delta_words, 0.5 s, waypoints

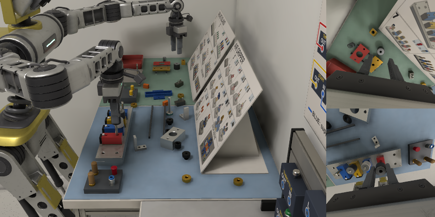R -158 554 1022, 0 100 0, -2 0 -100, 29. L 46 580 1709, 0 100 -1, 48 0 -88, 43. Base. Camera 676, -1 46 89, 100 3 0

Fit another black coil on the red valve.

R right 0 close 12 L right 2 down 25 away 1 tipaway 0 B500500500
